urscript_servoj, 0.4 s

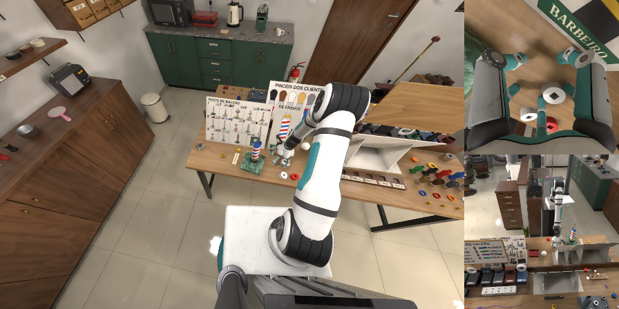R joints 15 49 106 17 24 88, 554 -101 20, 6 11 -99, -48 -87 -12, 87, tips 0 -51 147, 49 -16 147, 31 42 147, -30 42 147, -49 -16 147. Torso joints 755. Base. Camera 13 189 888, 54 2 -84, 3 -100 0
servoj([0.2630, 0.8596, 1.8560, 0.2994, 0.4150, 1.5365])
rq_move(115)
set_thumb([0.000, -0.051, 0.147])
set_index([0.049, -0.016, 0.147])
set_middle([0.031, 0.042, 0.147])
set_ring([-0.030, 0.042, 0.147])
set_little([-0.049, -0.016, 0.147])
set_torso([0.755])
set_base([0.000, 0.000, 0.0000])

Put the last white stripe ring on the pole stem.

servoj([0.2698, 0.8608, 1.8572, 0.3027, 0.4136, 1.5268])
rq_move(161)
set_thumb([0.000, -0.039, 0.145])
set_index([0.033, -0.011, 0.143])
set_middle([0.021, 0.028, 0.144])
set_ring([-0.020, 0.027, 0.144])
set_little([-0.032, -0.011, 0.144])
set_base([0.000, 0.000, 0.0001])
